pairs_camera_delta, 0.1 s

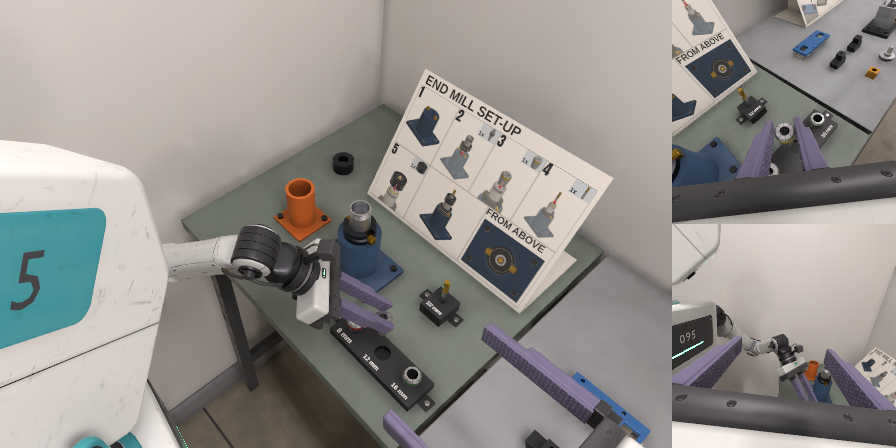R 107 149 529, -65 -53 55, 76 -49 42, 128. L 79 151 919, 75 44 50, -1 76 -65, 31. Camera 918, -1 -65 -76

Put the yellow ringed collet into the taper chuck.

L: position x=-6 y=-49 z=-5 rotation rx=-0.1 ry=-5.2 rz=-6.1 grip=-10
